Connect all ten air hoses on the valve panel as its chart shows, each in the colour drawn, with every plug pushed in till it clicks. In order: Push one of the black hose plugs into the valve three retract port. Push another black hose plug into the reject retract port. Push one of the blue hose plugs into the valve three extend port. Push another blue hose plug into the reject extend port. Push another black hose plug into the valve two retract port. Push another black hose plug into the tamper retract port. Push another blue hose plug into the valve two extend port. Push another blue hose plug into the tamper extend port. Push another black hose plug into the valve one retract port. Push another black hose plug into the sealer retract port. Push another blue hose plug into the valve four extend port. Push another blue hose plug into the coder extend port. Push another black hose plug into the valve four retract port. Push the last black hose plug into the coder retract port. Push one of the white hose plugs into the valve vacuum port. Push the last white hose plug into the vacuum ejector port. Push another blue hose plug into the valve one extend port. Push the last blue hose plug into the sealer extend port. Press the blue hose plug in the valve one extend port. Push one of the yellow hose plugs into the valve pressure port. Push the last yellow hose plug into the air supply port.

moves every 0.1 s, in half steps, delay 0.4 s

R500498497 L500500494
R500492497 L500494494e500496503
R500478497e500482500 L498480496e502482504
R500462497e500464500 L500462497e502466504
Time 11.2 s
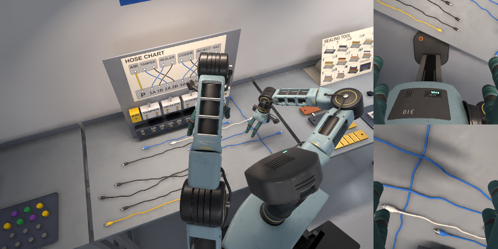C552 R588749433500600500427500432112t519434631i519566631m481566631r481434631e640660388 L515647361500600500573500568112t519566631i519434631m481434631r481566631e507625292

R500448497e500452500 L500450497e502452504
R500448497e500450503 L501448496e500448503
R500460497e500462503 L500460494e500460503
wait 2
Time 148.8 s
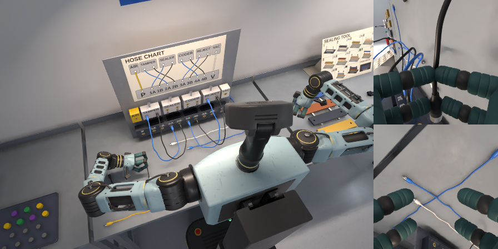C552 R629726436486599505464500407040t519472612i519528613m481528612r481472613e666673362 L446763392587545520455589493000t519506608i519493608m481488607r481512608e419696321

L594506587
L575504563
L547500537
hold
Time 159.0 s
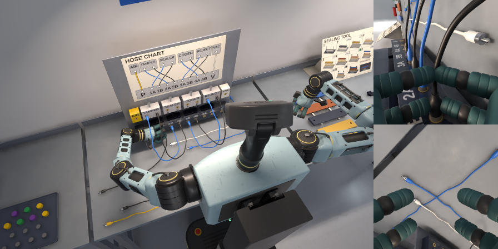C552 R629726436486599505464500407040t519472612i519528613m481528612r481472613e666673362 L466764435587538532464593490000t519505608i519493608m481489607r481512608e435713349

L494498516
L495498514
L496498507m500515489
L499498501
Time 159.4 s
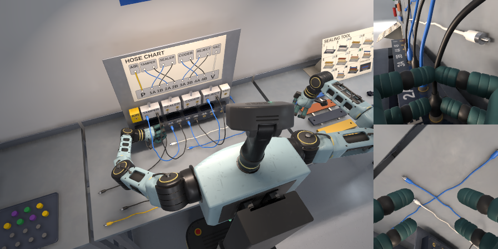C552 R629726436486599505464500407040t519472612i519528613m481528612r481472613e666673362 L466764435587538532464593490000t519505608i519493608m481489607r481512608e436713350

L499498499
hold
hold
hold
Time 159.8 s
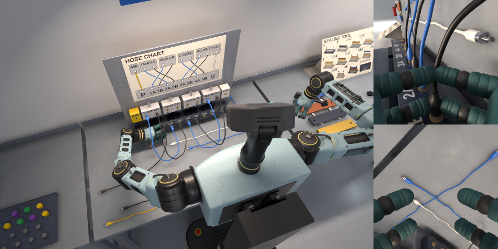C552 R629726435486599506464500407040t519472612i519528613m481528612r481472613e666673362 L466764435587538532463593491000t519505608i519493608m481489607r481512608e436713350

hold
L499498504
L497498506
L496498507
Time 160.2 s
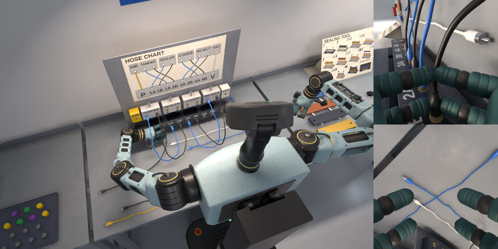C552 R629726436486599505464500407040t519472612i519528613m481528612r481472613e666673362 L466764435587538532463593490000t519505608i519493608m481489607r481512608e435713349

L495498512
L495498514
L492498517
hold
L494498516
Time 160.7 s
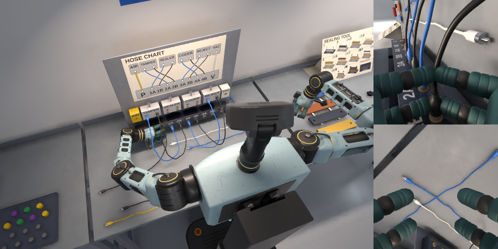C552 R629726436486599505464500407040t519472612i519528613m481528612r481472613e666673362 L466764435587538532463593491000t519505608i519493608m481489607r481512608e436713349

L495498509e497492506
L499498501e491492495
Le493494496
L499500501
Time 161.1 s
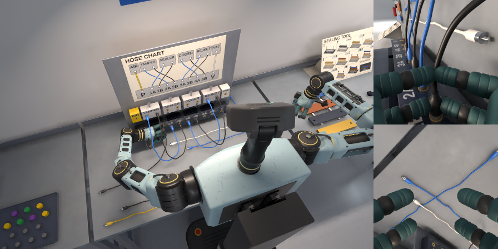C552 R629726435486599506464500407040t519472612i519528613m481528612r481472613e666673362 L466764435587538532463593491000t519505608i519493608m481489607r481512608e437713351

hold
hold
hold
Lt500492493i500513489m500513490r500486489
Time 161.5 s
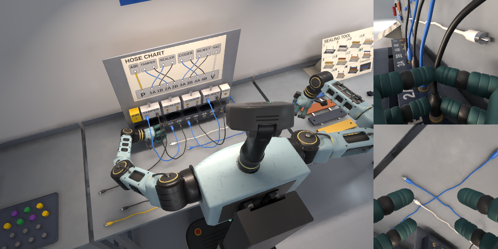C552 R629726436486599505464500407040t519472612i519528613m481528612r481472613e666673362 L466764435587538532463593490000t519505608i519493608m481489607r481512608e435712350

Lt500500497i500504495m500505496r500494495
Lt500511501i500492500m500495501r500504500
Lt500513501i500487501m500492502r500508501
Lt500514502i500486502m500491502r500509501
Lt500507501i500491502
Lt500502501i500497501m500497501r500503501
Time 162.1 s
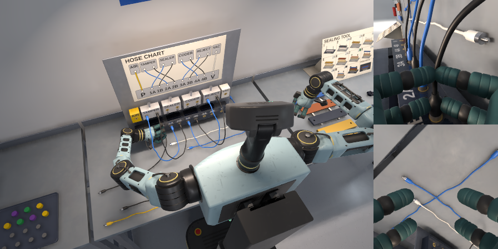C552 R629726436486599505464500407040t519472612i519528613m481528612r481472613e666673362 L466764435587538532463593491000t519507607i519493607m481488607r481512608e435712349

Lt500499500r500500501
Lm500501500r500499500
Lm500501500
hold
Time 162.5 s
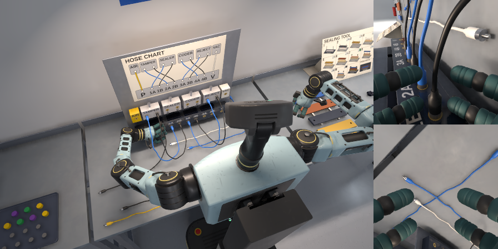C552 R629726437486599505464500407040t519472612i519528613m481528612r481472613e666673362 L466765436587538532464593490024t519521609i519480609m481480609r481520609e435712350

hold
L500498497
hold
hold
